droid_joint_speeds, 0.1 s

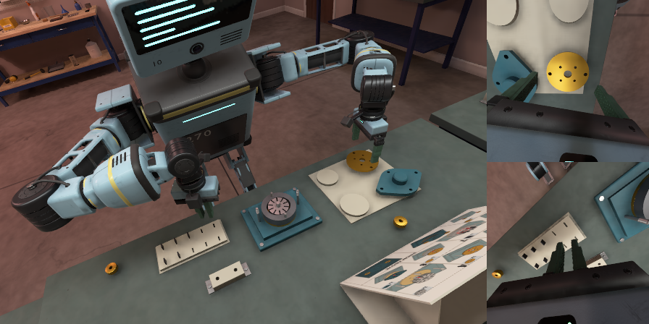R joints 123 37 -87 124 -84 93 -68, 397 -121 103, 0 0 -100, 41 91 0, 15. L joints 137 86 -106 123 92 -91 114, 384 421 78, 0 0 -100, -98 22 0, 110. Torso joints 381. Base. Camera 883 -105 676, -72 18 -67, 37 91 -16

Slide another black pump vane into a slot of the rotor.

[-0.08, 0.38, -0.13, 0.23, -0.13, -0.11, -0.82, 0.86, -0.05, -0.01, -0.04, -0.02, -0.03, 0.05, -0.01, 0.00, 0.017, 0.000, 0.000, 0.00]
